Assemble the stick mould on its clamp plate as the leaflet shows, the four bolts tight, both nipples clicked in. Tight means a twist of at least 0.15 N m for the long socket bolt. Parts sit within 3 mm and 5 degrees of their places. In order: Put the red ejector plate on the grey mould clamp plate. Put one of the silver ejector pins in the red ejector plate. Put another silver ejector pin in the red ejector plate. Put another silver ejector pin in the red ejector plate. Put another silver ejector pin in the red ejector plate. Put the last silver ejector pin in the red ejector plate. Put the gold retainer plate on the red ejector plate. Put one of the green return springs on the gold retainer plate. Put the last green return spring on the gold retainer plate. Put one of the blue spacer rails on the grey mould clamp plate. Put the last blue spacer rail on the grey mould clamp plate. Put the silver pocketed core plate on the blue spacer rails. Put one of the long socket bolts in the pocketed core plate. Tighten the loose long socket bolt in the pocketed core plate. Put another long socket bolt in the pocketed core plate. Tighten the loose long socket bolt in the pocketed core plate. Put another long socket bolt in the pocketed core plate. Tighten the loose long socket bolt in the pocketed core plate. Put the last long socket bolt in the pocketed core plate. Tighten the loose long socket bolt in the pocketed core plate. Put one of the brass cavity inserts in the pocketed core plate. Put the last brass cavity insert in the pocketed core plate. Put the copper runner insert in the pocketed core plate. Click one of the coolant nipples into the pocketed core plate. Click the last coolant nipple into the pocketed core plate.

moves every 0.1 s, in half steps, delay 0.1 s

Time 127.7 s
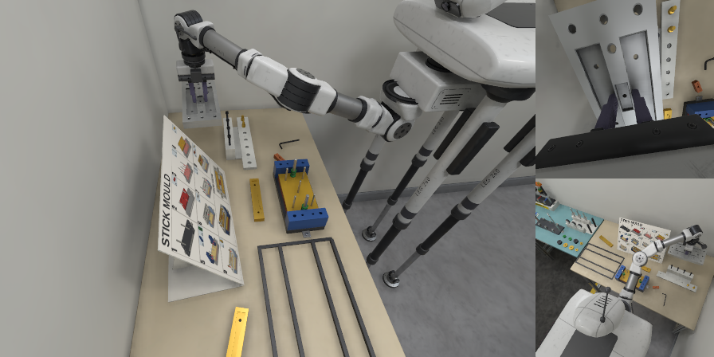C548 R456625444499600499597501522027e531582389

R625492411e582500362
R623492411500502500500e589504375
R621492410e600498388
R621492412501502498500e607498400
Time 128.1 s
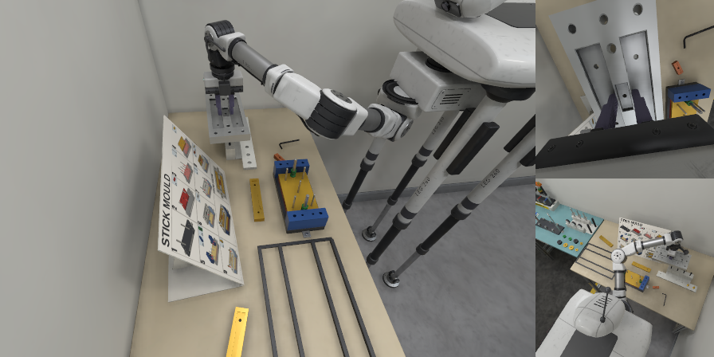C548 R480625427498600499598502520027e549582363

R618490413501502498500e611502409
R618490415e617506419
R616488415500502500500e623510427
R618490413e629518435
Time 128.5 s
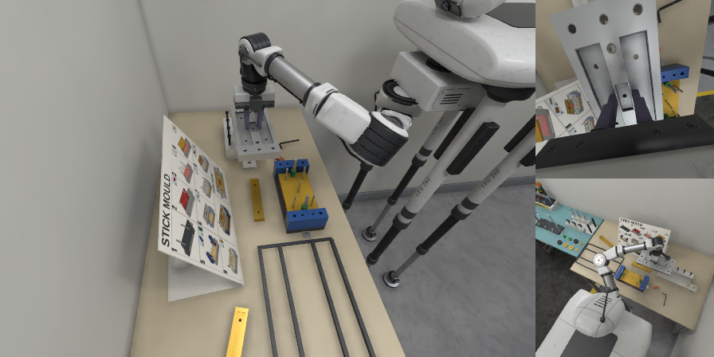C548 R503625409499600499598501519027e572584347

R618494413502502501500e641518444
R618504415502502499500e646520456
R607516425501502498500e635532466
R587528436500502500500e612542476
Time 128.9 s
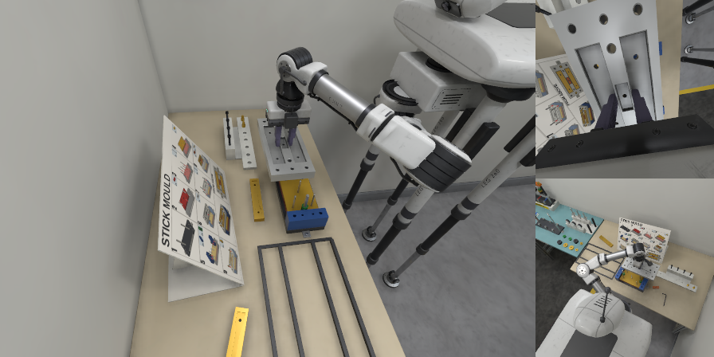C548 R526627392499600500599501517027e599589337

R556542459e575546483
R529546477e542538488
R510536492e516524494
R502516499e505512497
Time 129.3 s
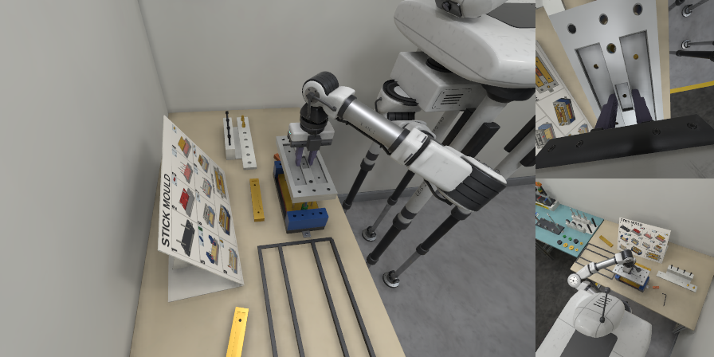C548 R536637385499600499599501516027e610597334

R501500502e498502499
R499494502e498498499
Re498496501
hold
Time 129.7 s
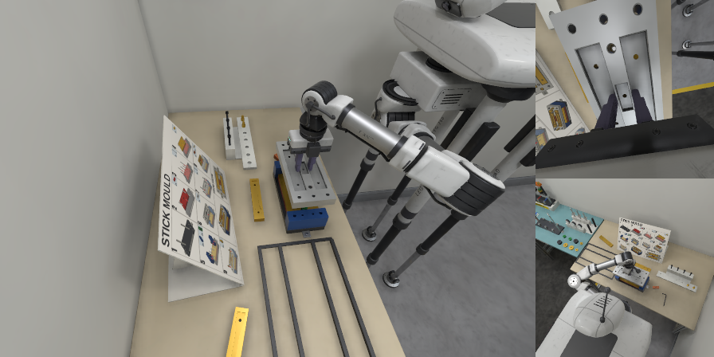C548 R535639385499600500599501516027e610597334

hold
hold
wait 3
R501490502
hold
